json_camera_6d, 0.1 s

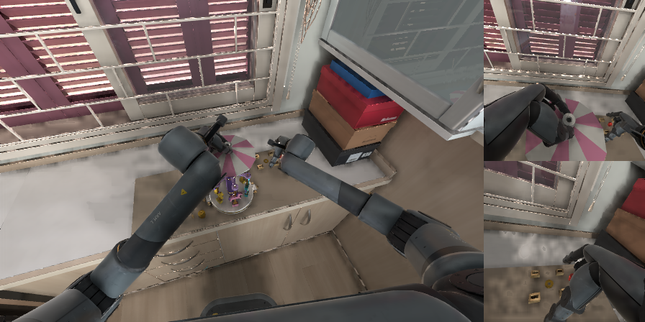R 137 -29 841, -33 52 79, 28 -75 60, 69, tips 17 -13 122, 29 101 125, 6 44 75, -13 40 67. L -50 -43 593, 58 28 77, 54 57 -61, 9, tips 17 -28 124, 25 -63 125, 6 -45 63, -14 -42 57. Base. Camera 730, 0 -63 -78
{"right": {"position": [0.137, -0.029, 0.841], "rotation": [-0.903, -0.418, -0.102, 0.277, -0.747, 0.605], "gripper": 0.069, "thumb": [0.017, -0.013, 0.122], "index": [0.029, 0.101, 0.125], "middle": [0.006, 0.044, 0.075], "ring": [-0.013, 0.040, 0.067]}, "left": {"position": [-0.050, -0.043, 0.593], "rotation": [0.609, -0.772, -0.181, 0.542, 0.573, -0.615], "gripper": 0.009, "thumb": [0.017, -0.028, 0.124], "index": [0.025, -0.063, 0.125], "middle": [0.006, -0.045, 0.063], "ring": [-0.014, -0.042, 0.057]}, "base": [0.000, 0.000, 0.000]}

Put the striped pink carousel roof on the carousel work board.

{"right": {"position": [0.137, -0.029, 0.841], "rotation": [-0.903, -0.417, -0.104, 0.275, -0.747, 0.606], "gripper": 0.069, "thumb": [0.017, -0.013, 0.123], "index": [0.030, 0.106, 0.123], "middle": [0.006, 0.044, 0.075], "ring": [-0.013, 0.040, 0.067]}, "left": {"position": [-0.060, -0.044, 0.592], "rotation": [0.595, -0.783, -0.179, 0.556, 0.562, -0.613], "gripper": 0.000, "thumb": [0.019, -0.040, 0.121], "index": [0.024, -0.051, 0.121], "middle": [0.006, -0.045, 0.063], "ring": [-0.013, -0.042, 0.058]}, "base": [0.000, 0.000, 0.000]}
